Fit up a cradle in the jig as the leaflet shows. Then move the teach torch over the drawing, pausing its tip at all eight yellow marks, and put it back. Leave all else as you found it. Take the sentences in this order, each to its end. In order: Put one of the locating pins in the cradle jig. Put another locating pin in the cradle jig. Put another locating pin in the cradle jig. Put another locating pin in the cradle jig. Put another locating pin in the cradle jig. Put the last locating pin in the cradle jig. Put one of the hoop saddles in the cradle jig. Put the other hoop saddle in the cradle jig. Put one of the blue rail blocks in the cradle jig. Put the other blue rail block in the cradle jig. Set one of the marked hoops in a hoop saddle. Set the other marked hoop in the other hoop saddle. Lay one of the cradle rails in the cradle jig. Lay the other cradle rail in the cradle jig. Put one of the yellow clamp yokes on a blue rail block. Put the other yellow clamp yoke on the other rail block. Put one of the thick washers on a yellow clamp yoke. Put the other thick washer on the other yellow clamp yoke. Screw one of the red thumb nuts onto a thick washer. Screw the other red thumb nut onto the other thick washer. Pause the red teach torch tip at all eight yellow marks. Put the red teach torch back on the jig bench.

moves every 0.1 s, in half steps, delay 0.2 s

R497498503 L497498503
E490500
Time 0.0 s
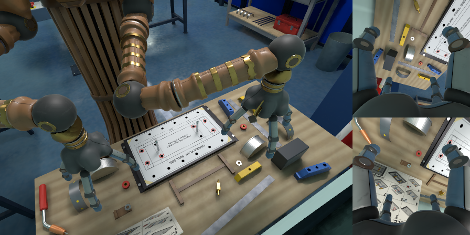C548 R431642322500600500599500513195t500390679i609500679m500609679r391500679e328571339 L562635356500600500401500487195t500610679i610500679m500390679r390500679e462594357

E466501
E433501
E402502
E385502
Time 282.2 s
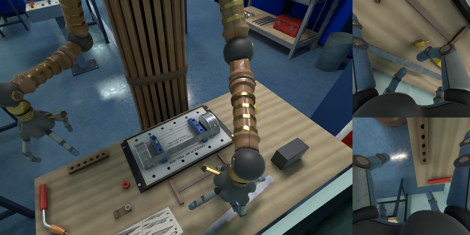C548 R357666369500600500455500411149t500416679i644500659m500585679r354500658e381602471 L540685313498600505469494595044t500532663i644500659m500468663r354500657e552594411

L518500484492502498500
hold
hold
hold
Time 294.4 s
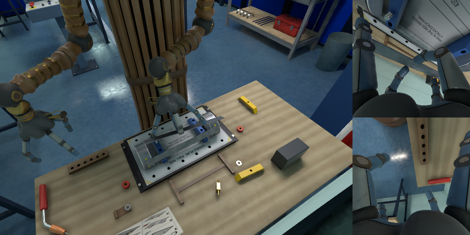C548 R357666369500600500455500411149t500416679i644500659m500585679r354500658e381602470 L490666383526584453478552582025t500521663i630501671m499477664r384500677e530604505

L447512576482500490500e533500499
L460526558483502492500e537510474
L476548533487502493500e515510473
L493556511493500494500
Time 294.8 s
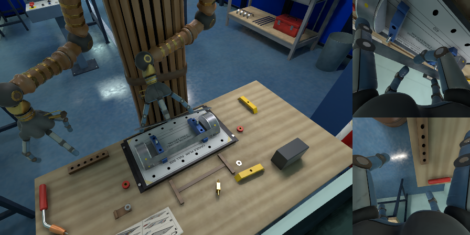C548 R357666369500600500455500411149t500416679i644500659m500585679r354500658e381602470 L479668399532575442482565574025t500521663i630501671m499477664r384500677e534603508

L503550497497500497500
L506532493t500486489m503524480
L505512497
hold
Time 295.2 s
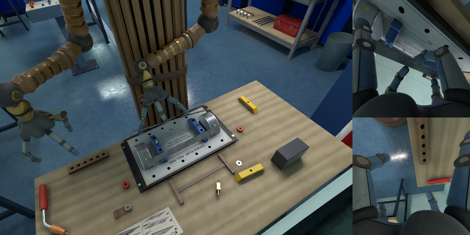C548 R357666369500600500455500411149t500416679i644500659m500585679r354500658e381602470 L476679402535569436485571569025t500521663i630501671m499477664r384500677e535605504

hold
L501498502
hold
hold
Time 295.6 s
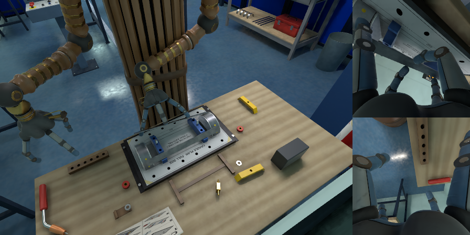C548 R357666369500600500455500411149t500416679i644500659m500585679r354500658e381602470 L476681401534569437485571569025t500522663i630501671m499477664r384500677e535605503

L502498499
hold
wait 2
L500498500498500500500
L496500499494502499500
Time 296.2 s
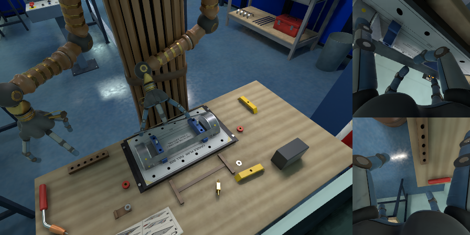C548 R357666369500600500455500411149t500416679i644500659m500585679r354500658e381602470 L476681401534569437485571569025t500522663i630501671m499477664r384500677e535605503

L496504499492502500500
L500506498
L503506497
L503508497
